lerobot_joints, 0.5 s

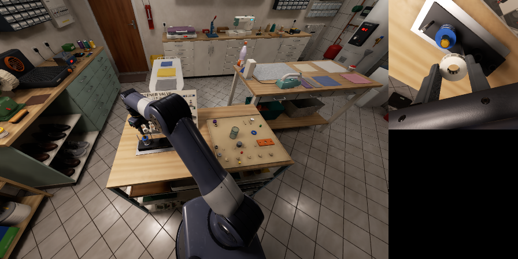R joints -36 57 46 0 78 -18, 554 356 180, -1 0 -100, 81 -59 -1, 37. Torso joints 591. Base. Head -8 49. Camera 19 144 754, 65 -10 -75, -15 -99 0
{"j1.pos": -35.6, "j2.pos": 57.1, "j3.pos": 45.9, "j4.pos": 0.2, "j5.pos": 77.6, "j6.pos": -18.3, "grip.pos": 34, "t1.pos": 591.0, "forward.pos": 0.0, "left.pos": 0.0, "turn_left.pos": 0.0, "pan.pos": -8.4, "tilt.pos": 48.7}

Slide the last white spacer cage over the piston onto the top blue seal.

{"j1.pos": -37.2, "j2.pos": 62.3, "j3.pos": 40.6, "j4.pos": 0.2, "j5.pos": 77.0, "j6.pos": -17.4, "grip.pos": 25, "t1.pos": 591.0, "forward.pos": 0.0, "left.pos": 0.0, "turn_left.pos": 0.0, "pan.pos": -8.5, "tilt.pos": 48.7}
